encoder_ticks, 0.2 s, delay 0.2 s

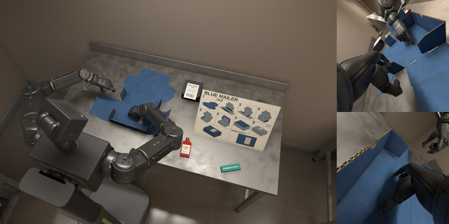R joints 62 26 -96 79 95 -35 -44, 488 -7 12, 1 3 -100, 11 99 3, 58, tips 12 -11 103, 13 83 105, 5 36 62, -8 34 55, -18 33 50. L joints 59 48 -75 79 109 -47 -67, 559 193 96, 13 -9 -99, -23 97 -12, 25, tips 14 -13 91, 13 -65 92, 6 -37 62, -8 -34 55, -18 -33 50. Torso joints 781. Base. Camera -162 -494 1444, 46 19 -87, 37 -93 0
2757,2347,956,2942,3129,1644,1549,58,12,-11,103,13,83,105,5,36,62,-8,34,55,-18,33,50,2719,2600,1194,2945,3289,1508,1283,25,14,-13,91,13,-65,92,6,-37,62,-8,-34,55,-18,-33,50,781,0,0,2048

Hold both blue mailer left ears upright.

2749,2333,946,2923,3124,1641,1548,43,17,-6,104,17,76,107,5,36,62,-8,34,55,-18,33,49,2775,2437,1139,2820,3135,1558,1350,26,14,-13,91,13,-66,92,6,-36,62,-8,-34,55,-18,-33,49,780,0,0,2048
